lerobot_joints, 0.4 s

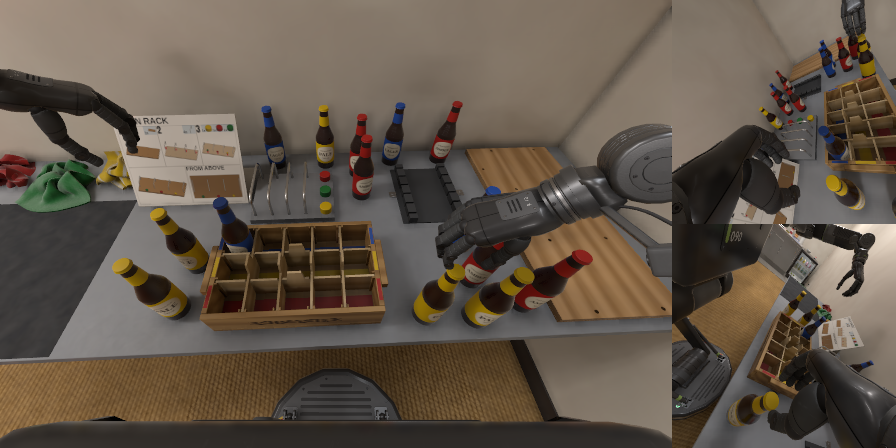R joints 84 81 -75 133 115 -65 -36, 279 -211 1056, 0 0 -100, 9 100 0, 43, tips 15 18 124, 21 76 126, 4 76 126, -13 76 122, -27 78 110. L joints 93 77 -73 91 118 -77 -39, 441 380 1145, 5 -7 -100, -57 82 -9, 40, tips 15 -19 125, 21 -74 125, 4 -74 126, -13 -75 122, -28 -76 110. Torso joints 338. Base. Head 0 52. Camera 72 0 1422, 61 0 -79, 0 -100 0
{"right_j1.pos": 84.0, "right_j2.pos": 80.7, "right_j3.pos": -75.4, "right_j4.pos": 133.2, "right_j5.pos": 115.2, "right_j6.pos": -65.1, "right_j7.pos": -35.5, "right_grip.pos": 45, "right_thumb_x.pos": 15.1, "right_thumb_y.pos": 17.8, "right_thumb_z.pos": 124.2, "right_index_x.pos": 20.6, "right_index_y.pos": 76.1, "right_index_z.pos": 125.6, "right_middle_x.pos": 4.2, "right_middle_y.pos": 76.1, "right_middle_z.pos": 125.7, "right_ring_x.pos": -12.5, "right_ring_y.pos": 76.4, "right_ring_z.pos": 122.0, "right_little_x.pos": -27.2, "right_little_y.pos": 78.3, "right_little_z.pos": 109.6, "left_j1.pos": 93.1, "left_j2.pos": 77.2, "left_j3.pos": -72.5, "left_j4.pos": 91.2, "left_j5.pos": 117.9, "left_j6.pos": -77.1, "left_j7.pos": -39.4, "left_grip.pos": 42, "left_thumb_x.pos": 15.2, "left_thumb_y.pos": -19.2, "left_thumb_z.pos": 124.5, "left_index_x.pos": 21.2, "left_index_y.pos": -74.4, "left_index_z.pos": 125.5, "left_middle_x.pos": 4.0, "left_middle_y.pos": -74.0, "left_middle_z.pos": 125.6, "left_ring_x.pos": -12.6, "left_ring_y.pos": -74.5, "left_ring_z.pos": 121.6, "left_little_x.pos": -27.8, "left_little_y.pos": -76.2, "left_little_z.pos": 109.5, "t1.pos": 337.8, "forward.pos": 0.0, "left.pos": 0.0, "turn_left.pos": 0.0, "pan.pos": 0.0, "tilt.pos": 51.5}

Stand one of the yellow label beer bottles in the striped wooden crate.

{"right_j1.pos": 81.5, "right_j2.pos": 81.0, "right_j3.pos": -76.9, "right_j4.pos": 133.5, "right_j5.pos": 112.8, "right_j6.pos": -62.9, "right_j7.pos": -36.7, "right_grip.pos": 45, "right_thumb_x.pos": 15.1, "right_thumb_y.pos": 17.6, "right_thumb_z.pos": 124.2, "right_index_x.pos": 20.5, "right_index_y.pos": 76.3, "right_index_z.pos": 125.6, "right_middle_x.pos": 4.2, "right_middle_y.pos": 76.1, "right_middle_z.pos": 125.6, "right_ring_x.pos": -12.5, "right_ring_y.pos": 75.8, "right_ring_z.pos": 121.9, "right_little_x.pos": -27.2, "right_little_y.pos": 78.4, "right_little_z.pos": 109.6, "left_j1.pos": 93.1, "left_j2.pos": 77.2, "left_j3.pos": -72.5, "left_j4.pos": 91.2, "left_j5.pos": 117.9, "left_j6.pos": -77.1, "left_j7.pos": -39.4, "left_grip.pos": 42, "left_thumb_x.pos": 15.5, "left_thumb_y.pos": -19.6, "left_thumb_z.pos": 124.5, "left_index_x.pos": 21.2, "left_index_y.pos": -74.4, "left_index_z.pos": 125.4, "left_middle_x.pos": 4.0, "left_middle_y.pos": -74.0, "left_middle_z.pos": 125.5, "left_ring_x.pos": -12.6, "left_ring_y.pos": -74.6, "left_ring_z.pos": 121.6, "left_little_x.pos": -27.8, "left_little_y.pos": -75.6, "left_little_z.pos": 109.5, "t1.pos": 337.8, "forward.pos": 0.0, "left.pos": 0.0, "turn_left.pos": 0.0, "pan.pos": -0.1, "tilt.pos": 51.6}
